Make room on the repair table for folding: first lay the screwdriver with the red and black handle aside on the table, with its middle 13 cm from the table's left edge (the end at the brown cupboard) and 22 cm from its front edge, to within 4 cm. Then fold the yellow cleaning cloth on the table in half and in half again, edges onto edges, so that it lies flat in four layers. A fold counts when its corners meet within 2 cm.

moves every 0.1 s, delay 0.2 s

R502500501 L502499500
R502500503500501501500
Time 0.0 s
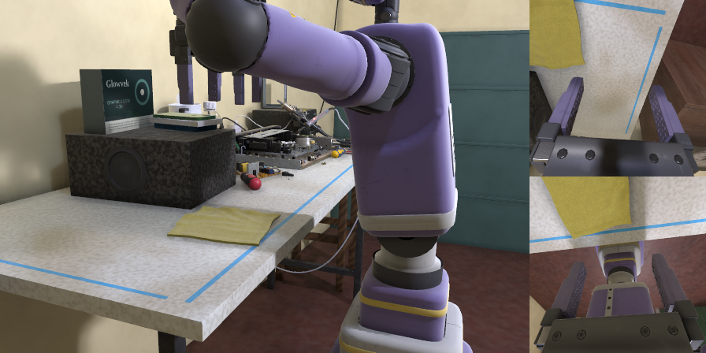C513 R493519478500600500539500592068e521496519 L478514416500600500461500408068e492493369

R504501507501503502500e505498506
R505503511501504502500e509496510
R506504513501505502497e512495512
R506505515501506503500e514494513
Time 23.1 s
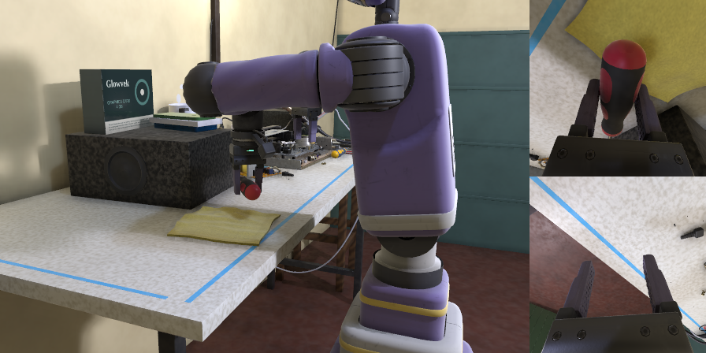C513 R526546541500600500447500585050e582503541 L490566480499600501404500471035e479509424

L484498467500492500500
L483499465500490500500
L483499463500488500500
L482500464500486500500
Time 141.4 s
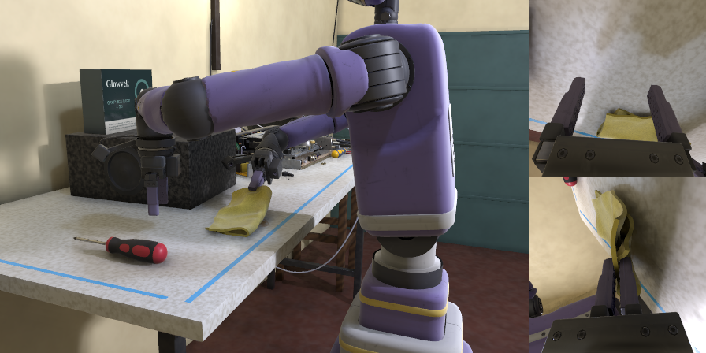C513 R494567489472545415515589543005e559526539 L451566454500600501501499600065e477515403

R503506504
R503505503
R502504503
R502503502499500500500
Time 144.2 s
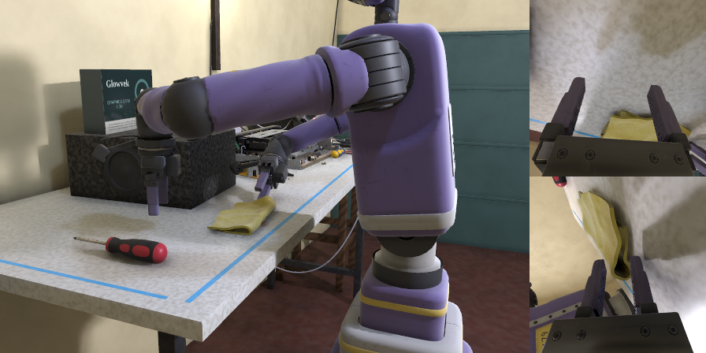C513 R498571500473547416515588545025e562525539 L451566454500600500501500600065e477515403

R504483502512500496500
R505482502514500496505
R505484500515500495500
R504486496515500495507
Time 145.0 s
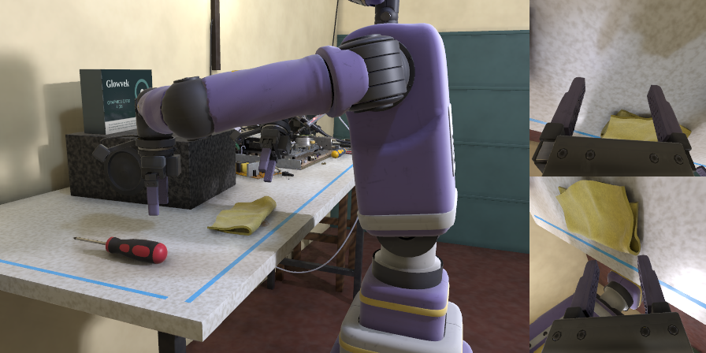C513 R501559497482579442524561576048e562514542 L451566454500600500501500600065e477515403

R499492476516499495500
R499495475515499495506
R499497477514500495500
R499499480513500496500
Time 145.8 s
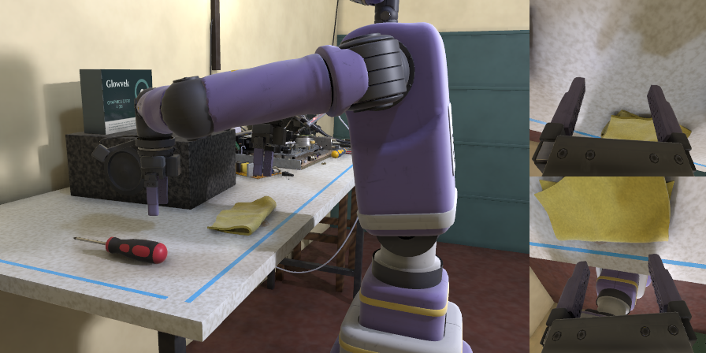C513 R499557480494598481528520594065e536508534 L451566454500600501501499600065e478515403

R499504489508500498500
R498503491506500499500
R499503492505499498500
R499503492505499498503
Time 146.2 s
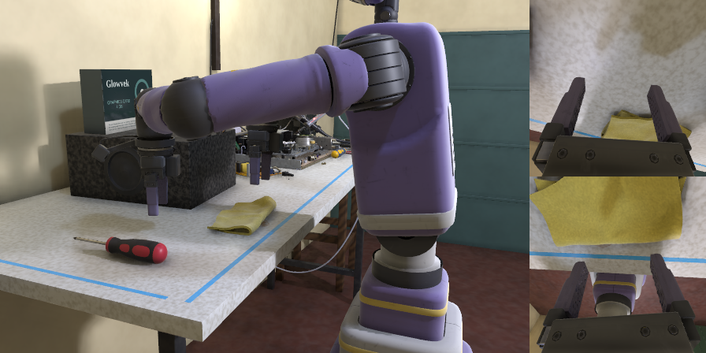C513 R498559475497600493528507596065e527508527 L451566454500600501501499600065e478515403

R499503493504500499500
R500502495503500500500
hold
R501499500500500500500
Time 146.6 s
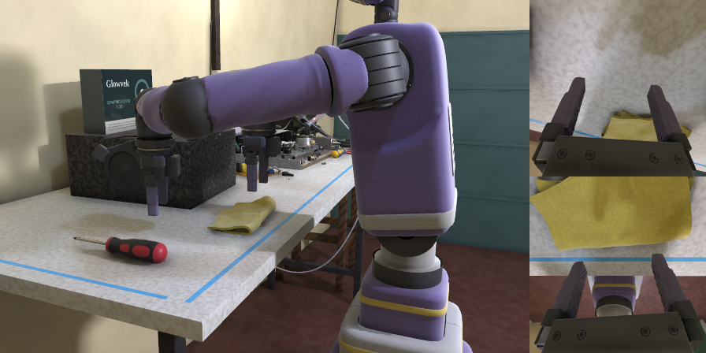C513 R497560472500600500528500596068e522508522 L451566454500600501501499600065e478515403

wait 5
R502500500
hold
R502500501
hold
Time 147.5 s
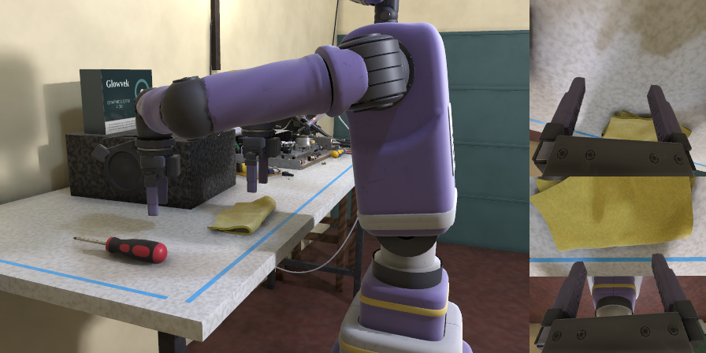C513 R497560472500600500528500596068e522508522 L451566454500600501501499600065e478515403

hold
hold
R501511498
R501523496
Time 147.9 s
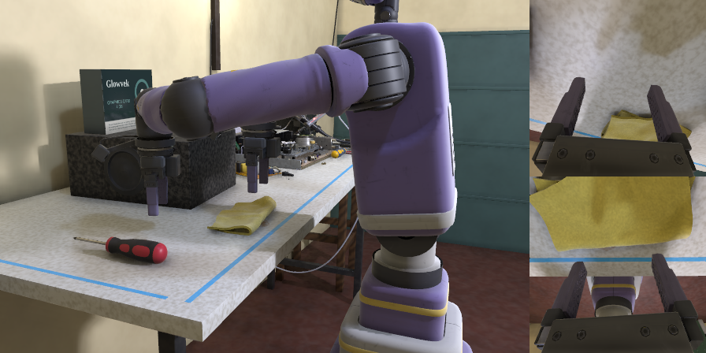C513 R498560472500600500528500596068e522508522 L451566454500600501501499600065e478515403

R501527496e497513495
R501525496
R501514498
R502504499
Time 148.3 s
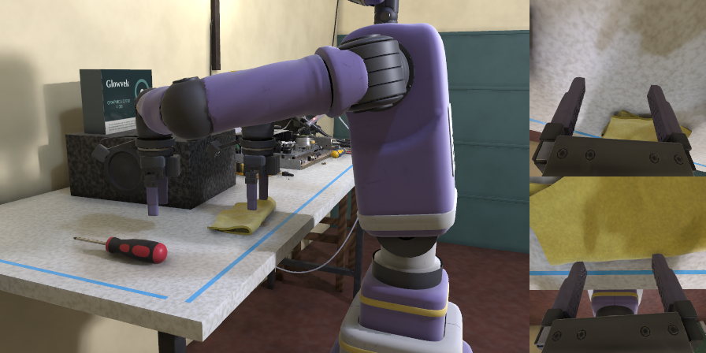C513 R497571471500600500528500596068e521514520 L451566454500600501501499600065e477515403

hold
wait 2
R501500500
R501501501
R501503501
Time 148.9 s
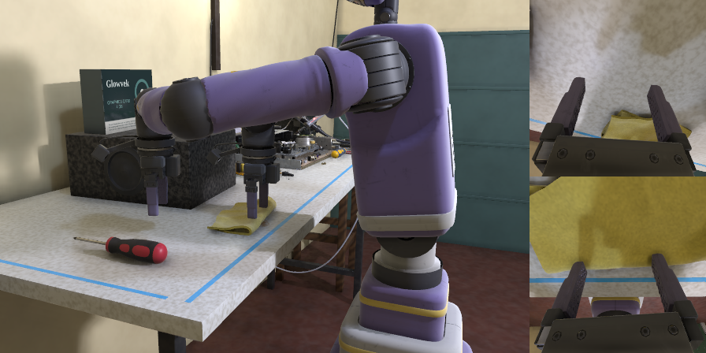C513 R497573470500600500528500596068e521514520 L451566454500600501501499600065e477515403

R501505500
R501504500
R502502500
R502501500
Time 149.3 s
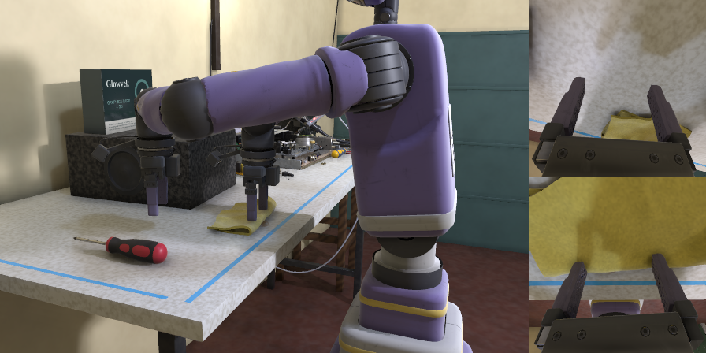C513 R497574471500600500528500596068e521515520 L451566454500600501501499600065e477515403

hold
hold
R501499500500501501500
R501499500500502501500
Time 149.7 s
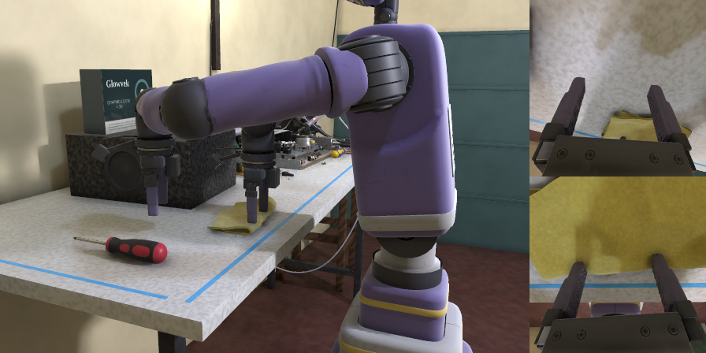C513 R497575471500600500528500596068e522516520 L451566454500600501501499600065e477515403

R501499500500504500500
R501500501500505500500
R501500501500505500500
R502500501500506500500
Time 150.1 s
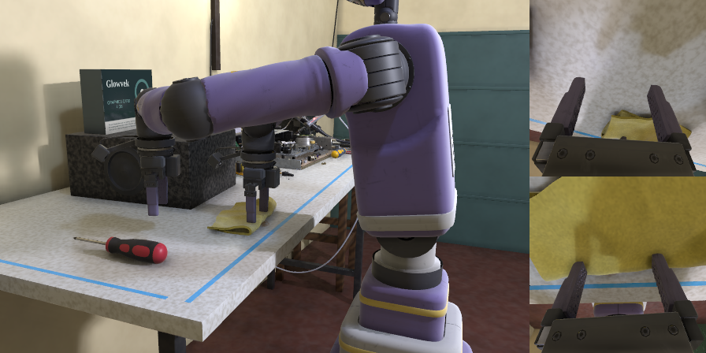C513 R497575471499600500533500594068e522516520 L451566454500600501501499600065e477515403

R501500501500507500500
R501500500499507500500
R501500500499506500500
R501500501500504501500
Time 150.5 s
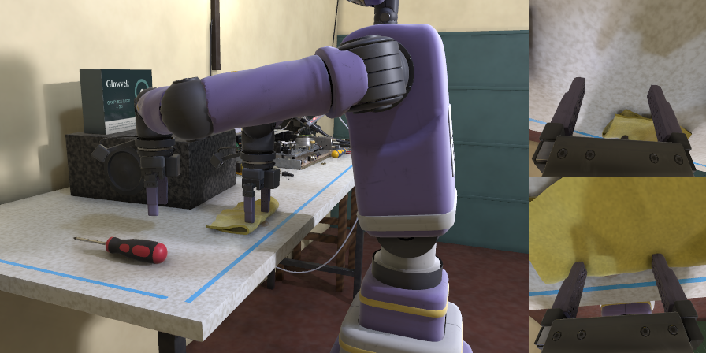C513 R497575471499600499542501591068e522517520 L451566454500600501501499600065e477515403

R501500501500503501500
R501500500500503500500
hold
hold
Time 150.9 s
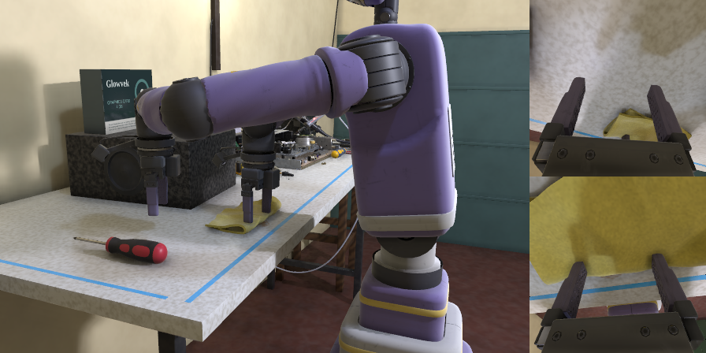C513 R497575471499600499547501588068e522517520 L451566454500600501501499600065e477515403

R501493500500499500500 L503499500500499500500
R501487501500498500500 L504499500500497500503
R501486501500498500500 L504498500500497500500
R501488502501497500500 L504498500500497500500
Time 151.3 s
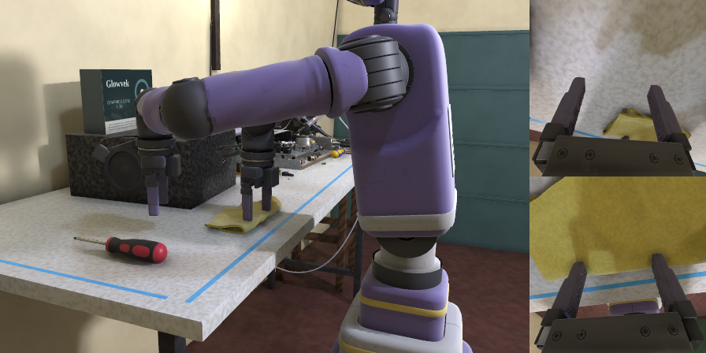C513 R497573471499600499546501589068e522515521 L452566454500600501499499600065e477515403

R501491502501496500500 L504498500500496500495
R501494501500496500500 L504499500500495500500
R501496502500496499500 L504499501500495500500
R500496503500495500497 L505498501500495500500
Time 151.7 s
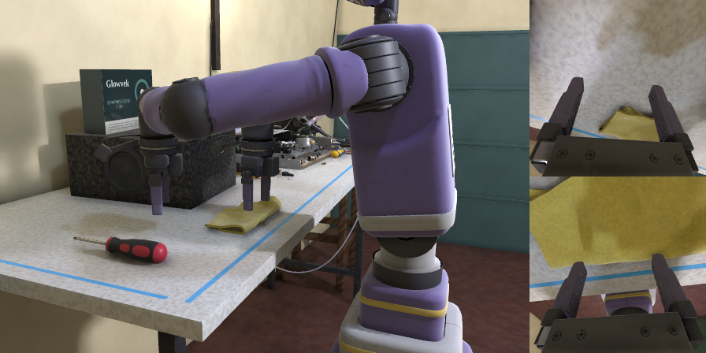C513 R497569472499600500541500591068e522513521 L453565454500600501493499600063e478515403

R500496504500493500500 L506498502500494500500
R501495504500492500496 L506498502500493500497
R501495504500490500500 L507498501500493500507
R500496505500489500500 L507499500500492500500
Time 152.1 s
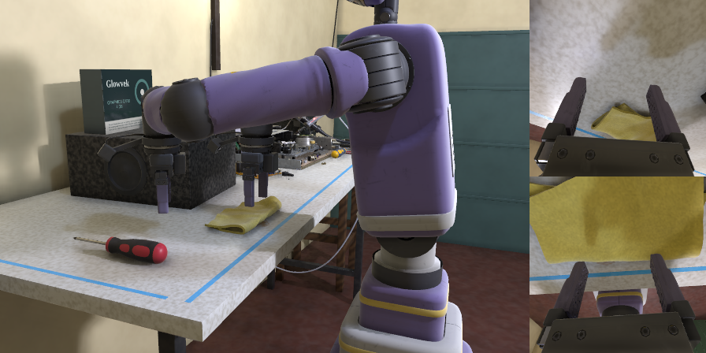C513 R497567473500600500532500595063e523512522 L455565455500600501484499599060e478516403

R500496506500488500500 L507499501500492500500
R499496507500486500496e503494504 L508498502500491500496
R499496508500484500500e503494504 L509498502500490500500
R499497509500483500500e504496505 L509499501500490500494
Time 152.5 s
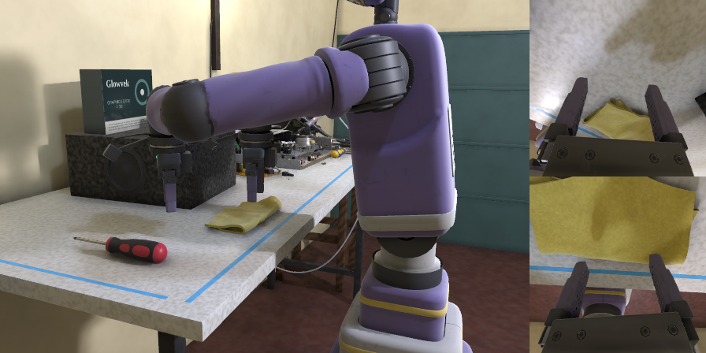C513 R496565476500600500513500599059e524510524 L457565455500600501471499596060e478516402

R499498510500482500500 L510500501500489500504
R499498511500482500496 L510499501500489500500
R499498510500482501500 L510499501500489500500
R499498509501482501500 L510500501500488499496
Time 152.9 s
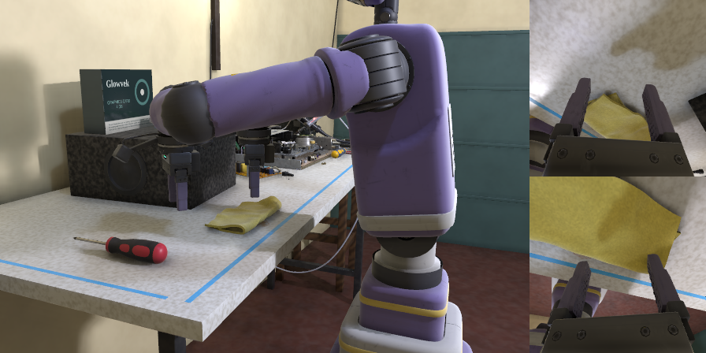C513 R495565481500600499486501599055e526509526 L461565456500600501456499590054e478517401

R499499509501482500500 L509500501500488499500
R499500509500483500495 L509500501500488500495
R499500509500483500500 L510500502500488500500
R499501508500483500500 L511500502500489500500
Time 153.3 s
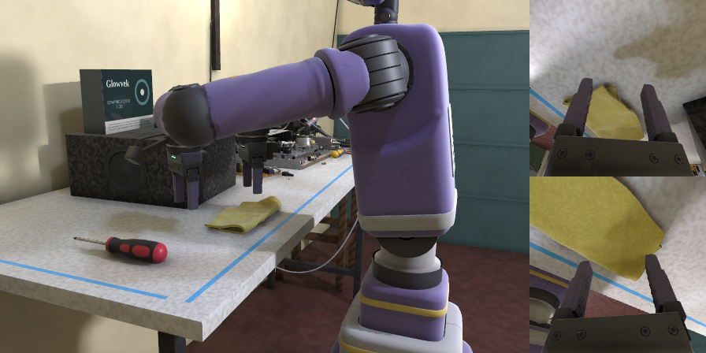C513 R494564485500600499460500592050e528508528 L464565456500600501440499580049e478518401

R499501508500484500500 L511501501499489500500
R498501508500485500496 L510502500499489500496
R498501507501486500500 L510502501500490500500
R499501506501486500500 L509502501501491500500
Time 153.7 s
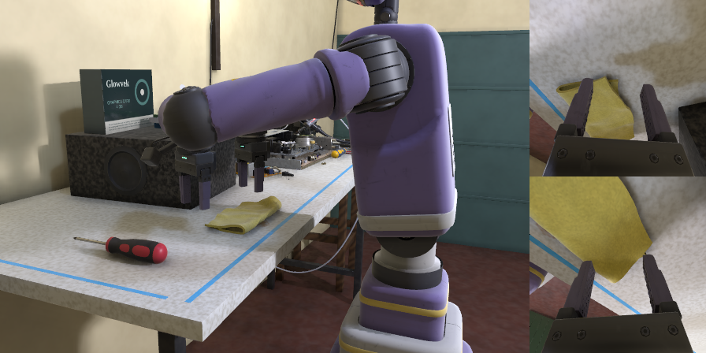C513 R493565489500600499438501579046e530508530 L469565457500600500427500569045e478519402

R499502506500487501500 L508501501500492500500
R499502506500488501500 L508501501500492500500
R499502506500489500500 L508502501500492500500
R499502505500490500496 L508502500500493499497
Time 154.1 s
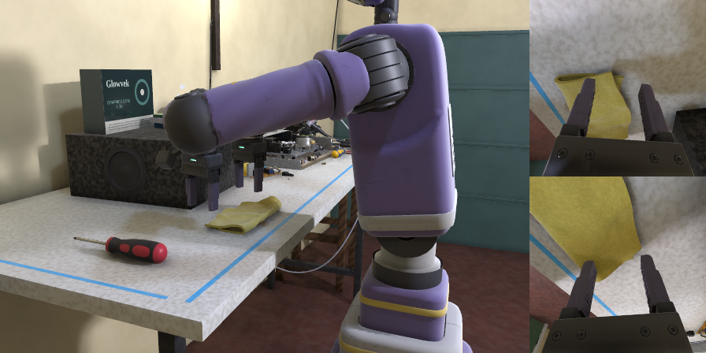C513 R492566491500600500424500565046e531508530 L472566458499600501419499558045e479520402

R500502504500491500500e499498500 L507501500500494499500
R500502503500493500500 L506500500500495500500e499499502
R500501503500493500500 L505500500500495500500
R501501503500494500500 L505501500500496500500
